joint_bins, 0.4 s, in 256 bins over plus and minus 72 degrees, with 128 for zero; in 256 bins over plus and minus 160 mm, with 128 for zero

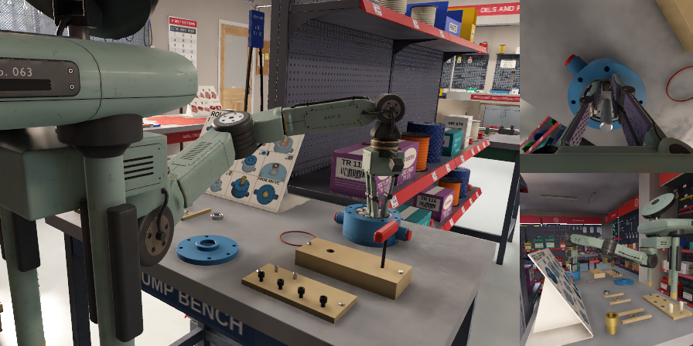R joints -16 110 86 71 -109 -99 -102, 776 -225 85, -1 -2 -100, -70 71 -1, 17. Torso joints 595. Base. Camera -161 -561 399, 78 58 -24, 61 -79 3

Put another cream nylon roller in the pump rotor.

128 130 129 127 126 128 129 43 126 128 128 128
